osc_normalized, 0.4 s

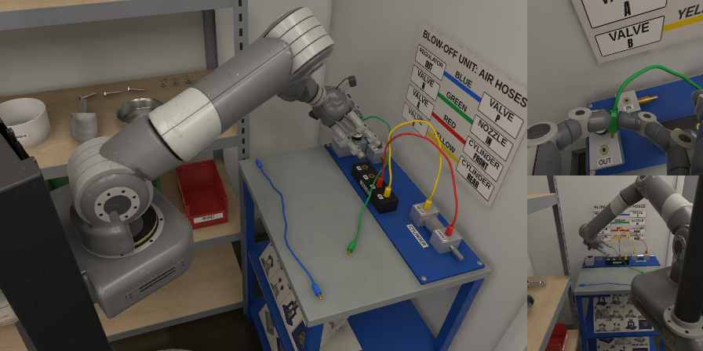R 829 63 143, 73 -34 -59, -56 -79 -24, 6, tips 0 -17 158, 30 107 170, 0 12 161, -30 108 170. Base. Camera -124 -590 870, 51 58 -64, 75 -66 1

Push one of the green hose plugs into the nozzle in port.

[0.217, -0.189, -0.096, -0.423, -0.225, 0.350, 1.00, 0.000, 0.016, -0.009, 0.000, -0.022, 0.015, 0.000, -0.023, -0.018, 0.000, -0.027, 0.011, 0.000, 0.000, 0.000]
